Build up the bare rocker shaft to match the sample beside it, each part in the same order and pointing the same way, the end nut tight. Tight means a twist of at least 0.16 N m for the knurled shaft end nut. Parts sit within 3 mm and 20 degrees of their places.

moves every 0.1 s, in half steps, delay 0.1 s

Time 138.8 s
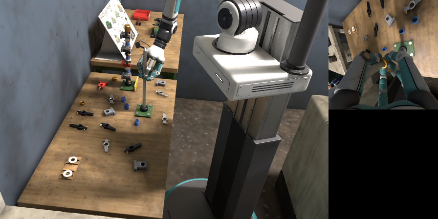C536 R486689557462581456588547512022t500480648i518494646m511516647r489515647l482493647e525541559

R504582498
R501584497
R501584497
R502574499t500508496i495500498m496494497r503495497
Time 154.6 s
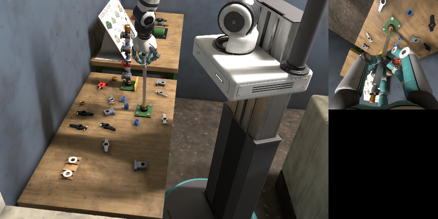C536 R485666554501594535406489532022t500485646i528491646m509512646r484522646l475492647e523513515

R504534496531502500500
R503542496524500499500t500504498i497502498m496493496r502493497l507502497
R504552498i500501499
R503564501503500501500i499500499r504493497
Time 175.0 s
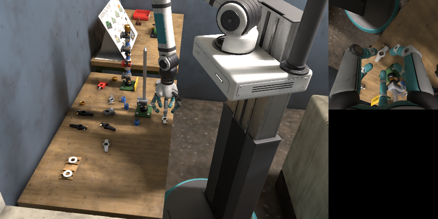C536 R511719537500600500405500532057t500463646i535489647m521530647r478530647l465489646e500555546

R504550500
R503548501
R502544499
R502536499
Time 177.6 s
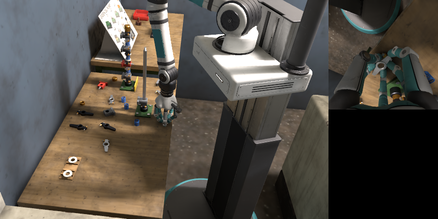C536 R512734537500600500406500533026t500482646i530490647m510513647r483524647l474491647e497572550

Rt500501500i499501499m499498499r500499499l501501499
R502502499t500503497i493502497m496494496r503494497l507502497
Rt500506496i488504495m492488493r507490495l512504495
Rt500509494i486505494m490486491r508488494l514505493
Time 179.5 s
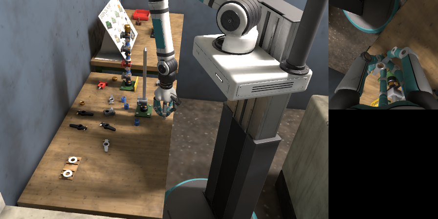C536 R510721536500600500406500533021t500485646i528491646m509512647r485522646l475492646e498560546

R463382481t500505498i492504497r504494497l509504496
R461382484500502500500m495491495
R460382487t500505497
R460382491
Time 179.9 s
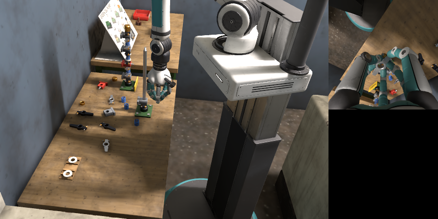C536 R501695533500600500406500534021t500485646i528491646m509512647r485522646l475492646e505534531

R460382496
R460382500500502500500
R462384508
R463384519
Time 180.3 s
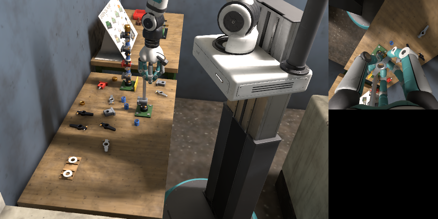C536 R492669532500600501406500535021t500485646i528491646m509512647r485522646l475492646e522513516

R463386537
R467394555499502498500
R481426573
R494460581
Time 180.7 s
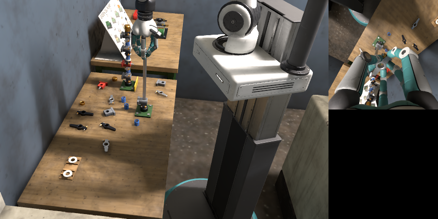C536 R485646541500600500407500536021t500485646i528491646m509512647r485522646l475492646e539505509

R506492569
R510508546
R508510525
R505506509
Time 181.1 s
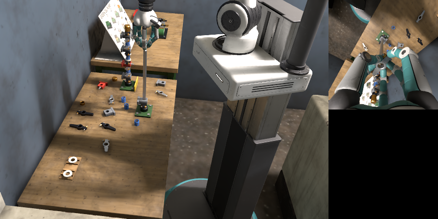C536 R486644554501600499407501536021t500485646i528491646m509512647r485522646l475492646e540505513

hold
hold
hold
R501506502501504502500t500504498i493505497l508504496
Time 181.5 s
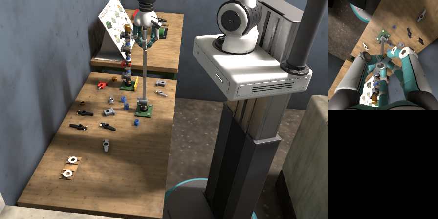C536 R486645554501600500407501536021t500485646i528491646m509512647r485522646l475492646e539506514

R502514504501506502500m495492495r503494497
R501516502500504500500t500503498i494504497
R500516500t500503499r503495498l507504497
R502518499
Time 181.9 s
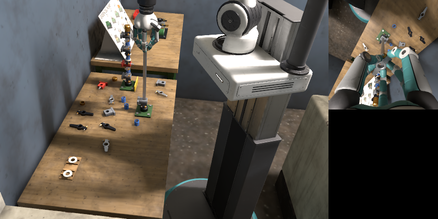C536 R486648555500600500408500539022t500485646i528491646m509512647r485522646l475492646e537507515

R502520499i494504498m496492496
R502526499
R503536501502502499500
R503536501514502497500
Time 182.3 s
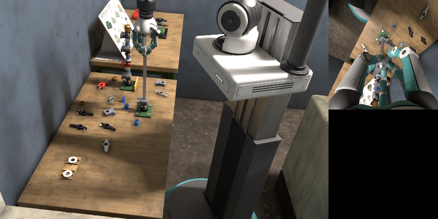C536 R485653555500600500408500539022t500485646i528491646m510512647r485522646l475493646e534508518

R505536497528500497500
R504532496532500497500m494493495r501495498l505503497
R503528496529500496500
R505528497526500498500
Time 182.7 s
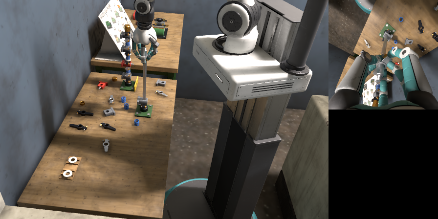C536 R485660554502598519408495539022t500485646i529492646m510512647r485522646l475493646e529510517

R505530497526500498500
R506532499526500498500
R506534499529500496500
R505536497533500494500
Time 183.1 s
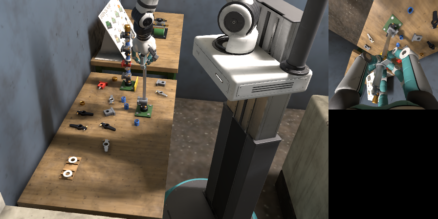C536 R485666554503593537408489537022t500485646i528493646m509512646r485523646l475493646e521514515

R504542498528500497500i496500498
R502550499516500501500i499499499r503494497
R503560501t500502499i498499499m494493496
R504572503
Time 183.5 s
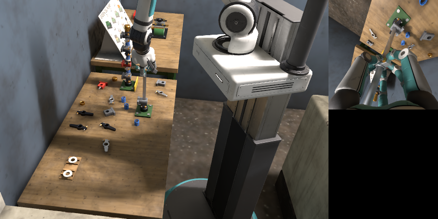C536 R485676554505586551408484535022t500485646i523493644m510512646r484522646l474493646e509522514

R503582501
R502586499
R502584499
R502582499m493495496l507502497
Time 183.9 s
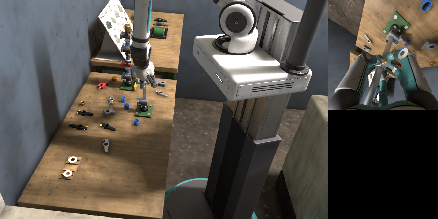C536 R485693554505586551408485535022t500485646i522493644m510511646r484522646l474492646e496537517

R504578498
R505568497
R506554499
R504536500
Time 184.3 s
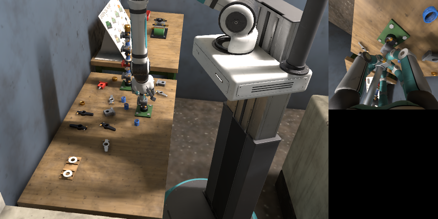C536 R485709554505586551408484535022t500485646i522493644m509512646r484522646l474492646e487553520

R504520500t500501499m496497498r503497499l504501499
Rt500501500m499500500r500499500l501500500
Rt500499500i501500500m500501500r499500500l499500500
R504498500r499500500
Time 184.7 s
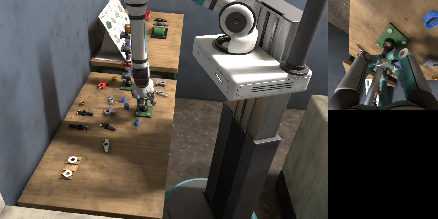C536 R485714554505586551408484535024t500485646i522493644m510513647r483523647l474492647e485558521

R503500501t500498500i502499500m500500499r499500499l499499499
Rt500498500i502499500m500500499r499500499l499499500
Rt500495500i505498500m502503499r497503499l496498500
Rt500488500i510497502m506510499r494507500l492498500
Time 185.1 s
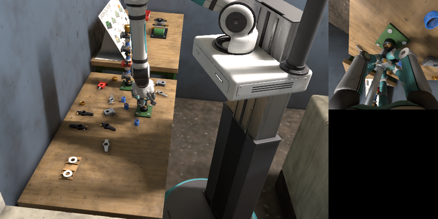C536 R486714554505586551408484535028t500482646i524492644m512514647r482525646l472491646e485558521

Rt500485500i514496502m510516498r493509500l490497500
R502498499t500486500i515495502m510515499r494509500l490497500
Rt500491501i513495502m506508501r497505501
Ri506498501r499501501l497499501
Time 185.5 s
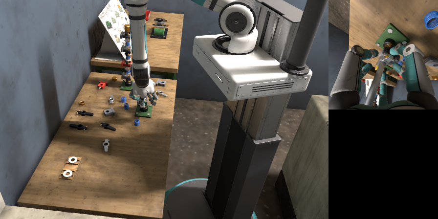C536 R486714554505586551408484535058t500466646i539488646m521529645r475534646l462488646e485558521

R502496499i501500500m500500501r501499500l501500500
R500490496i497501500r502498500
R499484489r502498500l503501500
R499476485i497501500r502497500l503501500
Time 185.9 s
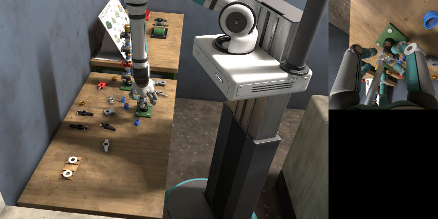C536 R485712553505586551408484535060t500463647i541487647m522530646r476534647l461488646e486557521

R498466479i497501500l503501500
R497456472i497501500r502497500
R494450465i497501500
R486448455i497501500l501500500
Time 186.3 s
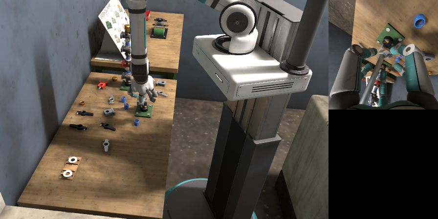C536 R484705548504586551408484535058t500463647i538488647m522530646r478530647l464489646e487551516

R480450447i497501500
R473456442
R469462444488500499500
R467470447469500500500
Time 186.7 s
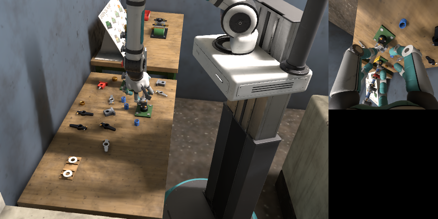C536 R479694536505586551407485535057t500463647i535489647m522530646r479530647l465489646e490541504

R469478457457500504500
R478488473464500505500
R487494487475500504500
R490496489481500503500
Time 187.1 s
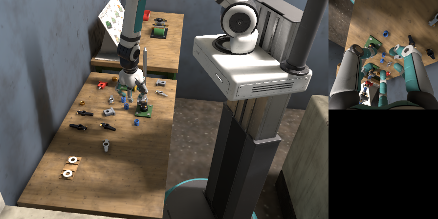C536 R473691527503596528408492537057t500463647i535489647m522530646r479530647l465489646e497532505

R492496488481500503500
R492496488481500503500
R493494490481500503500
R493496490483500502500
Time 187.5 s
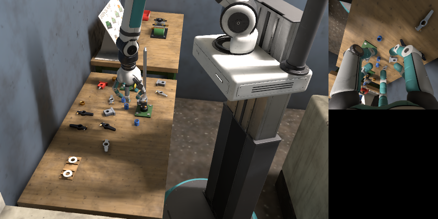C536 R471690524501599514408495538057t500463647i535489647m522530646r479530647l465489646e499531509

R492496488483500502500
R486496482483500502500
R473494469487500500500
R469494462493500499500
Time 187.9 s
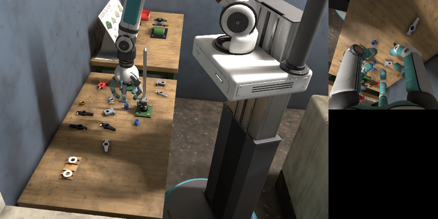C536 R467689520500600502408499539057t500463647i535489647m522530646r479530647l465489646e500530511

R472494467
R484494477
R493496490498500501500
hold
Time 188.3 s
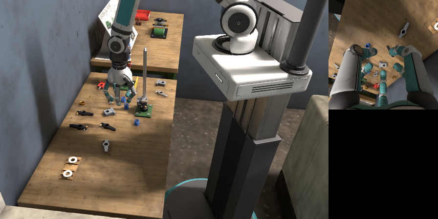C536 R462688514500600501408500539057t500463647i535489647m522530646r479530647l465489646e498531507

R501498502
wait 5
R503498501
hold
hold
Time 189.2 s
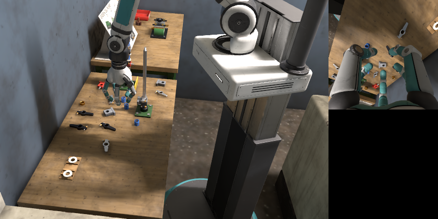C536 R462688514500600500408500539057t500463647i535489647m522530646r479530647l465489646e498531507

B500498500
B498489500
B495476500
B493464500
B492455500
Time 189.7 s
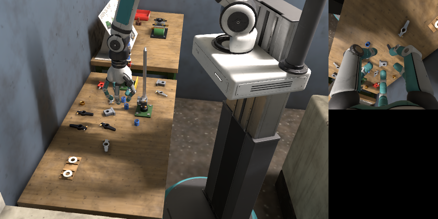C536 R461688518500600501408500539057t500463647i535489647m522530646r479530647l465489646e498531512

B492452499
B492454499
B493461500
B494472500
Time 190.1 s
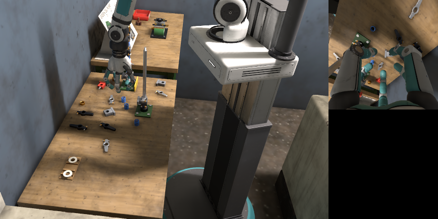C536 R459688540500600500408500539057t500463647i535489647m522530646r479530647l465489646e496531532

B497485500
hold
hold
hold
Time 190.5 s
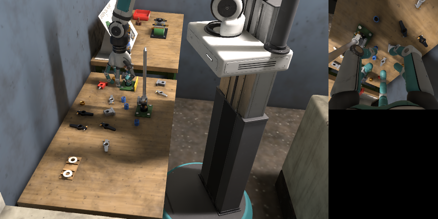C536 R458688548500600500408500539057t500463647i535489647m522530646r479530647l465489646e495531540

hold
hold
hold
R503498501
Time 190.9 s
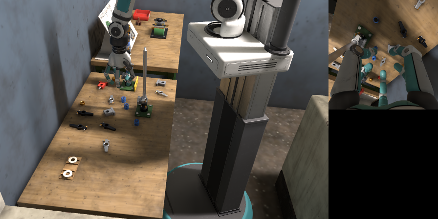C536 R458688547500600500408500539057t500463647i535489647m522530646r479530647l465489646e495531540

hold
hold
hold
R503504501
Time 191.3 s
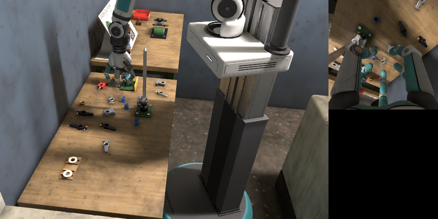C536 R458688547500600500408500539057t500463647i535489647m522530646r479530647l465489646e495531540

R503518501e498520501
R500534500e500536500
R502546499e498546501
R503548501e496548500
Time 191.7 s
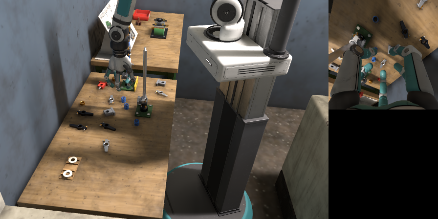C536 R458694547500600500408500539057t500463647i535489647m522530646r479530647l465489646e494535540

R503544501e498546501
R503534501e504538500
R503516501e508522498
hold
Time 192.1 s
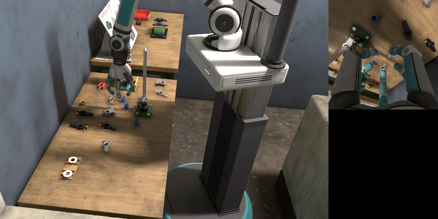C536 R459703547500600500408500539057t500463647i535489647m522530646r479530647l465489646e494545541

R500498500
hold
hold
R506510512500506500500t500501500i499500500r501499500
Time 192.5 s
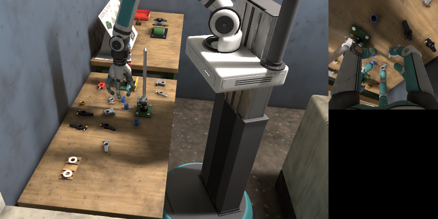C536 R458703547500600500408500539057t500463647i535489647m522530646r479530647l465489646e495545540

R509524527500514500500t500505500i496501500m498497500r503496500l503501500
R516540546500532500500t500508500i493502500m496494500r505494500l507502500
R520550557500548500500t500507500i490503500m494492500r506492500l510503500
R518544549500544500500t500506500i495502500m496495500r503495500l506502500
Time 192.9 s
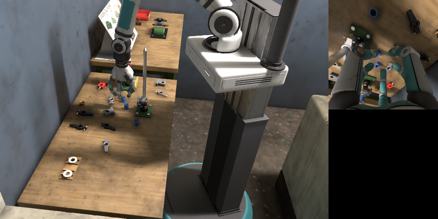C536 R461710554501600500416501555046t500469647i530490647m519526647r482525647l469490647e493549545

R513530534501532502500t500505500i495502500m497496500r503496500l505502500
R507516519501518502500t500503499i496501499m498497499r503496499l503501499
R504506507500508500500t500511495i484505493m491488493r510487493l515505493
R504502503t500501500i499500500m498498500r500499500l502501500
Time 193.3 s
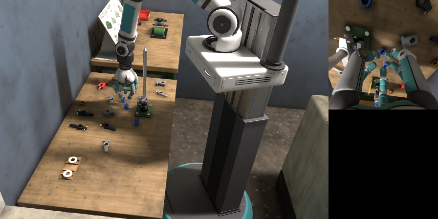C536 R463716561500600500430500571033t500475646i523492646m515521646r486519646l476492646e490555552

R503500501t500504498i495502497m497496498r503495497l505502498
Rt500495502i506498503m503504503r496506503l494498503
hold
R502502499
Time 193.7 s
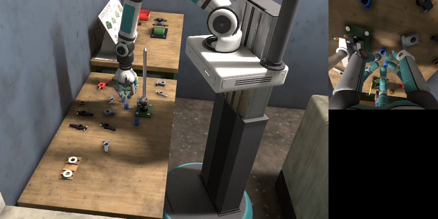C536 R463716561500600500430501571026t500478645i520494645m513517645r488516645l480493645e490556552

R502520499501500502500t500499501r498502501
R501538502
R503548501
R502548499
